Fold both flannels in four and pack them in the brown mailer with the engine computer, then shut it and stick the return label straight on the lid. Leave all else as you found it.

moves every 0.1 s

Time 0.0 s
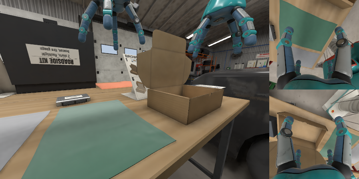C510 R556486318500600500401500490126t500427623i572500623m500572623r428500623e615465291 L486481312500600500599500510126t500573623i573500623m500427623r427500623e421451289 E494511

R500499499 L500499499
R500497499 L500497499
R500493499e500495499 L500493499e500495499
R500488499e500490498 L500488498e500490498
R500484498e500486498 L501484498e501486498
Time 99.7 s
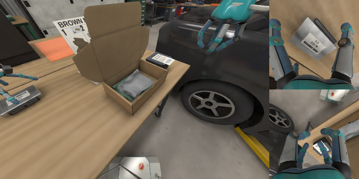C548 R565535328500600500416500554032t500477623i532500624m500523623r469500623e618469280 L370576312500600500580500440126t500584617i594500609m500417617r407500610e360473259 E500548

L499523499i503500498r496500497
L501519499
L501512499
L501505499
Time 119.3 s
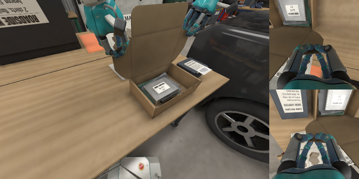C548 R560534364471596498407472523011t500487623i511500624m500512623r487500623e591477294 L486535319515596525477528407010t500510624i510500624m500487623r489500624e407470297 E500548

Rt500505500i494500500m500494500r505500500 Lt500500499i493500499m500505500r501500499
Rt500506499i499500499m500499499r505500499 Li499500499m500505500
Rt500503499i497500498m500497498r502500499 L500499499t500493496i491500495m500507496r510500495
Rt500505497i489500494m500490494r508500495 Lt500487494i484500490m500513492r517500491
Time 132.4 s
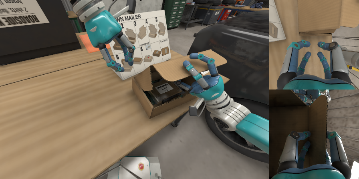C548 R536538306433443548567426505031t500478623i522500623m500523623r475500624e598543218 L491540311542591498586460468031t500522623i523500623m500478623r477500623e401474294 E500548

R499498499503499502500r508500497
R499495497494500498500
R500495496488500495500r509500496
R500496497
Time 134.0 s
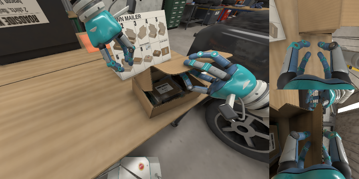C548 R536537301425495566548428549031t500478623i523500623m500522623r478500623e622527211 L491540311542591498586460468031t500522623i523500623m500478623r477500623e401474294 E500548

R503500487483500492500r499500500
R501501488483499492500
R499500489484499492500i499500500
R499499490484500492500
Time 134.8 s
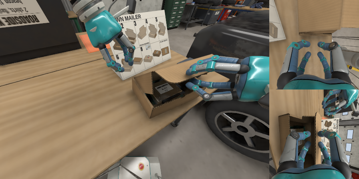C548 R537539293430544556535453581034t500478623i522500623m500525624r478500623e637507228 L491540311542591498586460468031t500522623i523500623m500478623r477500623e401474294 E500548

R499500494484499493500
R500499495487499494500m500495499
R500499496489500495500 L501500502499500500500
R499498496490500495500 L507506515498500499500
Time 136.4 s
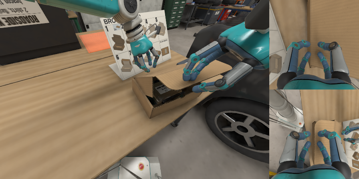C548 R534537287453588502528513595030t500478623i522500623m500521622r478500623e629490264 L516559334544590493585456471031t500522623i523500623m500478623r477500623e437490296 E500548

R500499499500500500500m500502501
L500499499t500495500i496500500m500504500r504500500
R498501501498501499500 L504505497500501500500i495500500m500505500r505500500
R497503503498502499500m500502501 L507511494500502500500t500494500i495500500
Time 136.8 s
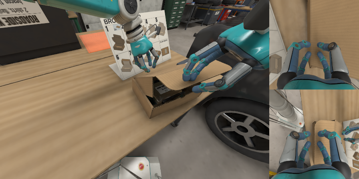C548 R534538287453589501529514595030t500478623i522500623m500521623r478500623e628490265 L516560334544590493585456470025t500519623i521500623m500480623r480500623e438491296 E500548

R498506504501501501500m500503501 L505509494t500494500i495500500m500505500r505500500
R498508503506500503500 L502505495501501500500t500495500i495500500m500505500r503500501
R500511499512500505500 L502503496502500500500t500494500i495500500m500505500r502500502
R501512497516500507500m500503501 Lt500494500i495500500m500505500r501500502
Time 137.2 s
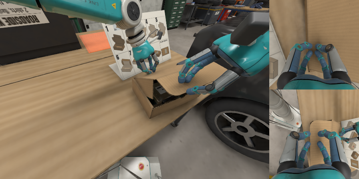C548 R534542288450586509529507595030t500478623i522500623m500521623r476500623e629494261 L518563333544590494584457469013t500512623i515500623m500485623r490500621e439493295 E500548

R502513496517500508500 L501501498501500501500t500494500i495500500m500505500r500500502
R502514496517500508500m500504502r502500500 L501501498501500501500t500494500i495500500m500505500r501500502
R501515498517500507500 L501501497502500501500t500494500i494500500m500506500r501500502
R500514500518500507500r503500500 L501501497i494500500m500506500r502500502
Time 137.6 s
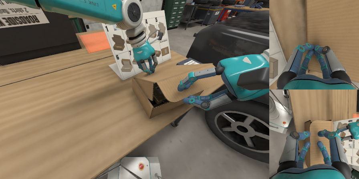C548 R534548287441576529530486595030t500478623i522500623m500521623r476500624e634501248 L518563332543590496585458468003t500507624i510500624m500490624r492500622e438492295 E500548

R500514501518500508500r503500499 L501502497i494500500m500506500r503500501
R500514502518500508500m500505502r504500499 L502503497501500501500i493500499m500506499r505500500
R499515505517500508500 Lt500488493i485500491m500515491r512500493
R497515507515500507500r504500499e493523473 L502504497t500484490i479500487m500520487r518500489
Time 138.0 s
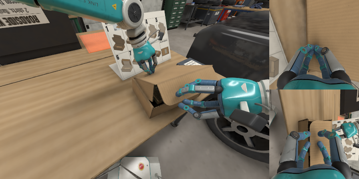C548 R534554287434559547532466588030t500478623i522500623m500521623r476500624e634510233 L518563332542591498585460467000t500506625i507500625m500493625r494500624e438492296 E500548

R496514511509500503500r505500498e492517490 Lt500480486i475500481m500526481r523500483
R495511513502501500500m500506502e492509508 L501503497t500475481i468500472m500533472r530500474
R495506512493501497500r505500498e495497525 Lt500474480i467500471m500533471r531500473
R497502509487500495500r503500499e497488534 L501502496500501500500
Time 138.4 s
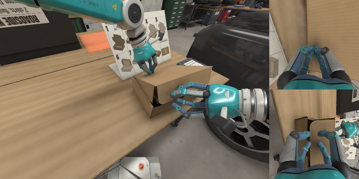C548 R532559291434556549533464587029t500478623i522500623m500520622r479500622e631514234 L518563332542591498585459467000t500505624i506500623m500494623r495500623e438492295 E500548

R498499506487499494500m500508503r499500501 Lt500475481i468500472
R499499504490500495500r497500501 L501501496500500501500
R499499503494500497500m500510503
L501501496
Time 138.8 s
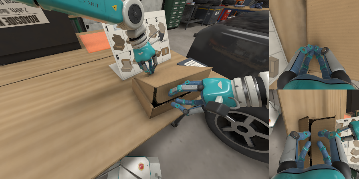C548 R532559292437567540531475591028t500478623i522500623m500520622r478500623e631510243 L518563332542591499586460467000t500505624i506500623m500495623r495500623e438492295 E500548

Rm500511503
hold
Rm500512503
R498501504496500498500 L502501495500501500500
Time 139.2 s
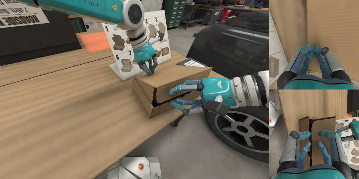C548 R532560292438568539531475592029t500478623i522500623m500521623r477500623e631509244 L518563332542591499586460467000t500505624i506500623m500495623r495500623e438492295 E500548

R498503506492500496500m500512503 L503500493
R498504505489500496500m500512503 L504499489501500501500
R499504503489500496500 L505499487502500501500
R500503502491499496500 L506499485502500501500m500532472
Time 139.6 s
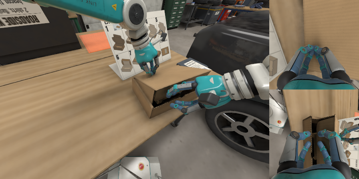C548 R532562292442576529530487594031t500478623i522500623m500523624r477500623e629507250 L519562329541591502586462466000t500505624i506500623m500495623r495500623e437490296 E500548

R500502502494499497500m500511502 L507499485501501501500
R500500502 L506500488500501501500
R500499502498500499500
hold
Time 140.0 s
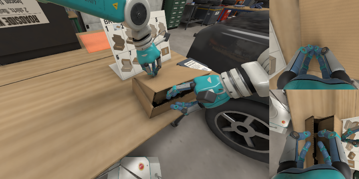C548 R532563292444578526530491595032t500478623i522500623m500523624r477500623e629506253 L520562327540592503586464465000t500505624i506500623m500495623r495500623e437488297 E500548

Rm500510501
L503501494
R501500500 L505500489500500500500
R504500496 L507500484502500501500
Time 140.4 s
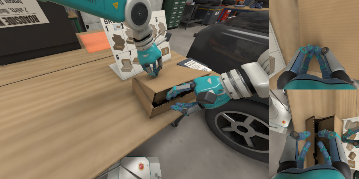C548 R532563291444579525530491595032t500478623i522500623m500523623r477500623e629506253 L521561325540592505587464465000t500505624i506500623m500495623r495500623e437488297 E500548

R508497488500500501500 L507501482502501501500
R514493484500502502500m500508501 L508503481502501501500
R522491488498506504500m500505501 L507509483504500503500
R530491496497511507500m500498500 L505512487507500504500r530500474
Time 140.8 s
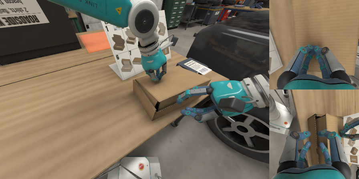C548 R540561286442576528537494593040t500478623i522500623m500531625r477500623e634503245 L523563320537592510587470462000t500505624i506500623m500495623r495500623e438486297 E500548

R534493503496514509500m500493499 L503514490506500503500e509500499
R535494506496515510500m500492499 L501511495504500502500
R535496510496515510500m500494499 L500506497
R535499513496514510500 L499501498501500500500m500532473
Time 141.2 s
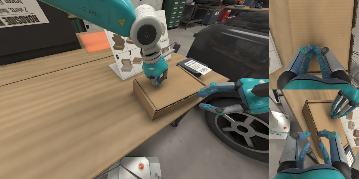C548 R555559289438569537556506582032t500478623i522500623m500524624r477500623e642493234 L524566318535592516588474461000t500505624i506500623m500495623r495500623e441486297 E500548

R535501516496514510500 L498491499501500499500
R535502517496514509500 L496479501501500497500
R535501518496514509500 L491474503503500492500
R536500518496515509500 L486477504506500487500
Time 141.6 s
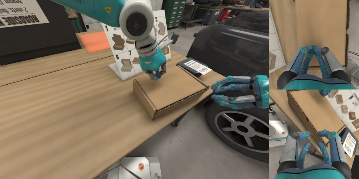C548 R568560296437564545569519570032t500478623i522500623m500523624r477500623e644482233 L522559319540590518586470460000t500505624i506500623m500495623r495500623e435482298 E500548

R538500519496515509500e499470518 L482480505507501484500
R540500518496515509500e498476515 L481481505507501484500
R537502517496514510500e498488510 L484485502506500486500
R532504519496514510500e498499507 L489490500504500490500
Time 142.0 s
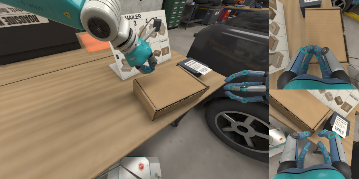C548 R587561305440557556580535550032t500478623i522500623m500523624r477500623e644472240 L514551321561575526577454455000t500505624i506500623m500495623r495500623e417484297 E500548

R525505522495515509500e497506508 L495494500502500495500
R519506525495515509500 L499497500
R512508528496515509500
R507510530496515509500
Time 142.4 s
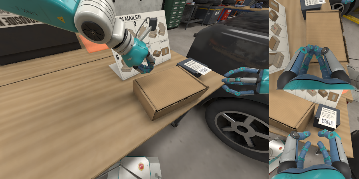C548 R594565317446553565582549528032t500478623i522500623m500523624r477500623e642476244 L514551321563573527575452455000t500505624i506500623m500495623r495500623e413486296 E500548

R504510531496514509500
R502510530496514509500
R501508525497512507500
R501506518498509505500
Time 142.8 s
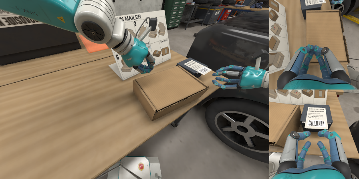C548 R596570329452550572579560510032t500478623i522500623m500523624r477500623e639485249 L514551321562573527575452455000t500505624i506500623m500495623r495500623e413486296 E500548

R500503509499505503500
R500500502
hold
hold
hold
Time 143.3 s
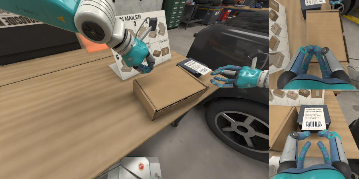C548 R596570331453550573578562508032t500478623i522500623m500523624r477500623e638487250 L514551321562573527575452455000t500505624i506500623m500495623r495500623e413486296 E500548

R494496507
R488495515
R486496517
R488497514
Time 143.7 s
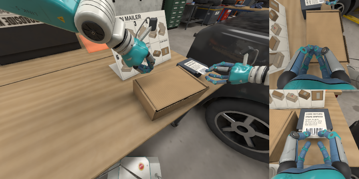C548 R591570337453550573578562508032t500478623i522500623m500523624r477500623e636489253 L514551321562573527575452455000t500505624i506500623m500495623r495500623e414486296 E500548

R493497508
hold
hold
hold
Rt500505500i495500500m500494500r505500500 Lt500479484i472500476m500529476r526500478
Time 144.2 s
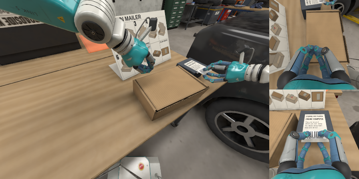C548 R590570338454550573578562508031t500478623i522500623m500523624r477500623e635489254 L514551321562573527575452455000t500505624i506500623m500495623r495500623e413486296 E500548

Lt500495493i489500490m500511490r509500491
Rt500505500i495500500m500494500r505500500 Lt500512499i512500498m500488498r487500499
Rt500505500i494500500m500494500r505500500 Lt500522501i520500500m500479500r479500501
Rt500505500i495500500m500494500r505500500 Lt500518501
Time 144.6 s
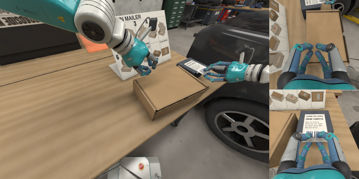C548 R590570338453550573578562508018t500485623i516500624m500516624r483500623e635489254 L514551321562573527575452455023t500520624i517500622m500483622r483500622e413486296 E500548

Rt500505500i494500500m500494500r505500500 Lt500512500i514500502
Rt500505500i494500500m500493499r505500500
Rt500505500i494500500m500493499r505500500
Rt500505500i494500500m500494500r505500500 Li501500500
